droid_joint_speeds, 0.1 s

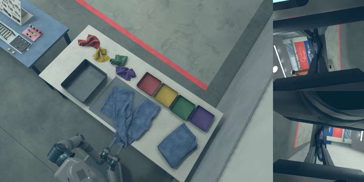R joints -10 11 -53 71 -120 -54 43, 418 -43 811, 99 17 -2, 2 1 100, 26. L joints 19 10 -111 67 -63 -99 39, 428 51 810, 100 4 -2, -2 0 -100, 7. Torso joints 940. Base. Camera 273 -190 2976, 30 16 -94, 58 -81 5

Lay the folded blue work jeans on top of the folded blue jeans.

[-0.02, -0.02, 0.08, 0.02, 0.06, -0.02, -0.08, 0.80, 0.00, 0.00, 0.00, 0.00, 0.00, 0.00, 0.00, 0.95, 0.000, 0.000, 0.000, 0.00]
